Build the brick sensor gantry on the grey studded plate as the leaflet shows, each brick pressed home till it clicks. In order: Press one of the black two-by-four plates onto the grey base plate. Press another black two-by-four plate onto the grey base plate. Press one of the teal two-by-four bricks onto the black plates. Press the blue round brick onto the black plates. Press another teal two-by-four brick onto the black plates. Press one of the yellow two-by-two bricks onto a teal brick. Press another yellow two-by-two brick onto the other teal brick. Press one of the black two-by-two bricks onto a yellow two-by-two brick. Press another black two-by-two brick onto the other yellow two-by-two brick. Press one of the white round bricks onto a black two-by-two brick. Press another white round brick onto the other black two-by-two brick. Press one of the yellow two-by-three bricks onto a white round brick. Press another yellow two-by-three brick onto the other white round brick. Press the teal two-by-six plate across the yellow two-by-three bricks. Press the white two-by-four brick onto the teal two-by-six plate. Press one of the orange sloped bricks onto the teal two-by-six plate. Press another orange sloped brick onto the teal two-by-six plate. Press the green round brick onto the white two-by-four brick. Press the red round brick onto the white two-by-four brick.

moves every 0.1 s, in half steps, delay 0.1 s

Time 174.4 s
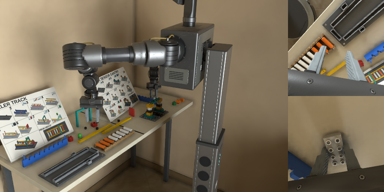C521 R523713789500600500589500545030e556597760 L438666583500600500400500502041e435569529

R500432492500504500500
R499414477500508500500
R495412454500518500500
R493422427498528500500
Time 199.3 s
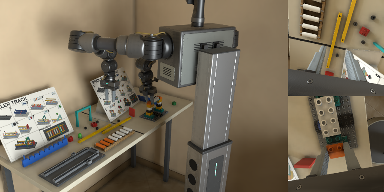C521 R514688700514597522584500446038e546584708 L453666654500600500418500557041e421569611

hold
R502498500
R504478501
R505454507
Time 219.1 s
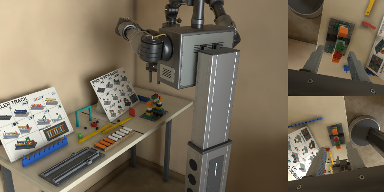C521 R547592738500600500584500445041e608512725 L521651699499600499416500555051e475558668

hold
hold
hold
hold
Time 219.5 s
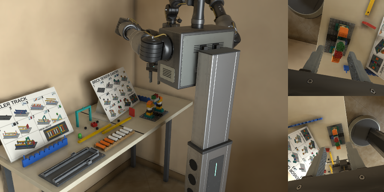C521 R547592738500600500584500445041e608512725 L521651699499600499416500555051e475558668

hold
hold
hold
hold
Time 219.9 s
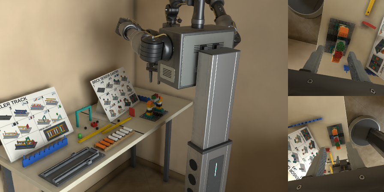C521 R547592738500600500584500445041e608512725 L521651699499600499416500555051e475558668

hold
hold
hold
hold
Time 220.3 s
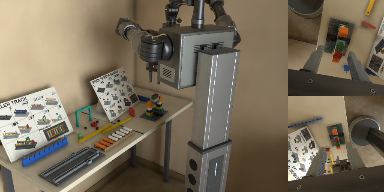C521 R547592738500600500584500445041e608512725 L521651699499600499416500555051e475558668

done
